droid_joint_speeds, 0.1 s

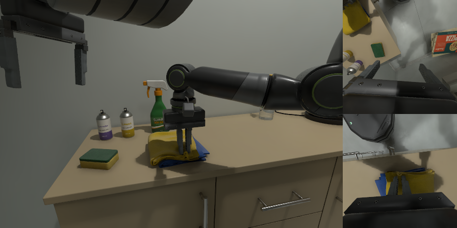R joints 24 -7 76 -6 -99 54, 526 -141 43, 0 0 -100, 73 68 -1, 10. L joints 58 -5 61 -5 -112 26, 667 103 266, 10 12 -99, -21 97 9, 110. Torso joints 839. Camera 299 244 286, 55 -79 -29, -83 -56 -4

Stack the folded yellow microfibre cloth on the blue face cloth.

[0.01, -0.01, 0.07, -0.01, -0.08, 0.00, 0.92, 0.00, 0.00, 0.00, 0.00, 0.00, 0.00, 0.00, 0.000]
